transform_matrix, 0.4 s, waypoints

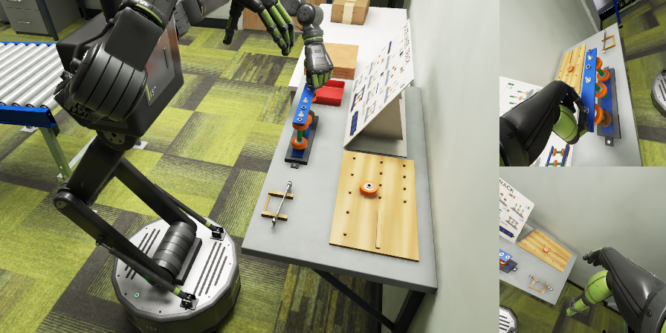R 405 -133 1281, 0 0 -100, 100 0 0, 96, tips 15 -12 123, 21 106 124, 4 106 125, -13 107 122, -28 104 102. L 465 286 942, -1 0 -100, -47 88 1, 0, tips 17 -35 105, 19 -56 107, 7 -44 68, -10 -41 61, -21 -41 55. Base. Camera 594 -817 1599, -22 71 -67, 96 27 -3
right matrix: 0.001 1.000 -0.003 0.405 1.000 -0.001 -0.001 -0.133 -0.001 -0.003 -1.000 1.281; gripper: 0.096; thumb: 0.015 -0.012 0.123; index: 0.021 0.106 0.124; middle: 0.004 0.106 0.125; ring: -0.013 0.107 0.122; little: -0.028 0.104 0.102
left matrix: -0.880 -0.475 -0.010 0.465 -0.475 0.880 0.001 0.286 0.008 0.006 -1.000 0.942; gripper: 0.000; thumb: 0.017 -0.035 0.105; index: 0.019 -0.056 0.107; middle: 0.007 -0.044 0.068; ring: -0.010 -0.041 0.061; little: -0.021 -0.041 0.055
base: 0.000 0.000 0.000

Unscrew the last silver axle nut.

right matrix: 0.001 1.000 -0.002 0.405 1.000 -0.001 0.000 -0.133 0.000 -0.002 -1.000 1.282
left matrix: -0.480 -0.877 -0.004 0.463 -0.877 0.480 0.000 0.285 0.001 0.003 -1.000 0.942; thumb: 0.018 -0.037 0.105; index: 0.019 -0.055 0.107; middle: 0.007 -0.045 0.064; ring: -0.010 -0.042 0.057; little: -0.021 -0.041 0.052
